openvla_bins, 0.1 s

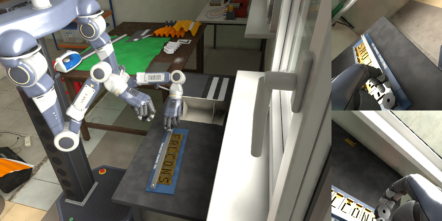R -80 24 1041, 19 82 54, 94 0 -33, 21, tips 15 27 124, 24 63 126, 6 62 125, -10 43 56, -22 42 51. L 24 74 1322, 7 81 58, 31 -57 77, 47, tips 15 -16 124, 24 -78 125, 6 -78 125, -10 -40 66, -22 -40 59. Base. Camera 1579, -7 -82 -57

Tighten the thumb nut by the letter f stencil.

128 128 128 128 128 128 16 128 128 128 128 128 128 128 128 128 128 128 128 128 128 128 128 128 128 125 97 107 126 128 128 128 128 128 128 128 128 128 128 128 128 128 128 128 128 128 128
